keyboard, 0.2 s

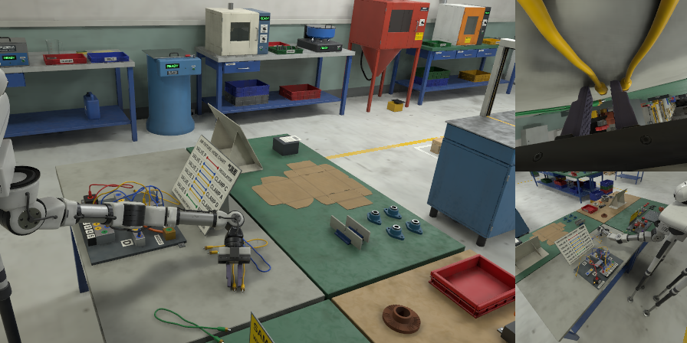R -26 988 1200, 6 61 -79, 100 0 8, 23. Base. Camera 1003, 2 43 90, 100 -5 0

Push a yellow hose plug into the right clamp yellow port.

> x23
